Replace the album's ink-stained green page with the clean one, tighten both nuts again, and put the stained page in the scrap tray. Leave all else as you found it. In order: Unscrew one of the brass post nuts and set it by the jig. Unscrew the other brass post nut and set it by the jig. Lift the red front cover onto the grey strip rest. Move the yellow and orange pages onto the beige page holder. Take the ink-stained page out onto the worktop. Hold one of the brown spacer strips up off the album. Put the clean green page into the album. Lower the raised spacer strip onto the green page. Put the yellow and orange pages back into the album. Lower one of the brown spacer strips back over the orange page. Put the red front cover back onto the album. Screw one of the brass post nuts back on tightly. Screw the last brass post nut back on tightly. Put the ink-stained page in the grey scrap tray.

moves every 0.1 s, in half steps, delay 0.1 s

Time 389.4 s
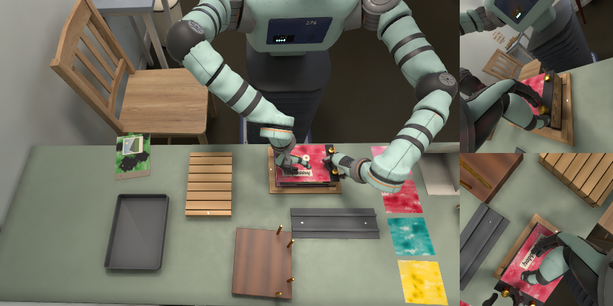C563 R540695334580557480445582514039t513515605i520564605m506570606e468614380 L566700333500600500566500425026t513480605i520441606m505441605e624654371

R434440506498496495500m500495499 L529450517501466498500t500506500i500494500m500494500e554470521
R420434506498494495500t500498500i500501500 L547460522501446498500t500501500i500498500m500497500e583474536
R419436505499492497500 L558466523500436500500t500506500i500495500m500495500e597480552
R426446504499494497500i500501500 L561468525502434501500t500501500i500499500m500498500e593480559
R446458504499496497500 L561468525502432501500t500506500i500495500m500495500e585474566
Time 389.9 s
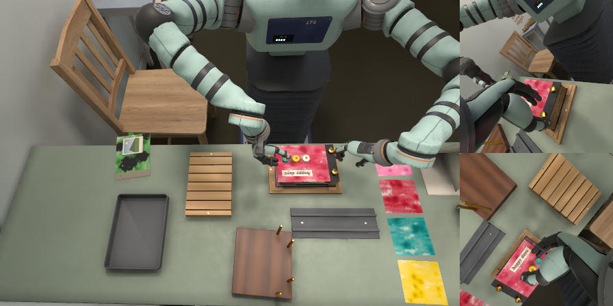C563 R522680335583554483447584510040t513513605i520565605m506566605e449610390 L576688337501600499589499454035t513484605i520437606m505436605e642647379

R465472502501496498500 L560470524502432501500t500501500i500499500m500498500
R483484502 L556470522500438500500t500506500i500495500m500495500
R493494501 L548476520500446500500t500501500i500500499m500499500
L535480516502460501500t500506500i500494500m500495500
L522486509502474501500t500510500i500490500m500491500
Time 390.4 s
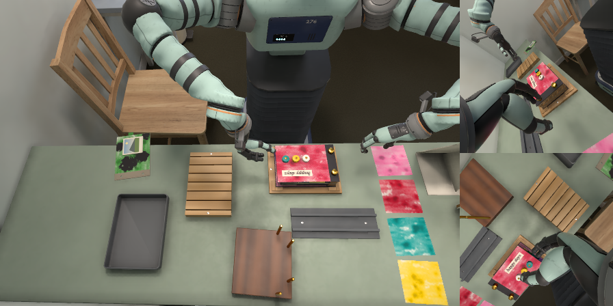C563 R513673335584552485448585509040t513513605i520565605m506566605e443610395 L591681343501600500599499513045t512489605i520432605m505431605e662638398

L511492505500486500500t500515500i500485500m500486500
Lt500517499i500486500m500483500
Lt500513498i500490499m500487500
Li500493499
hold
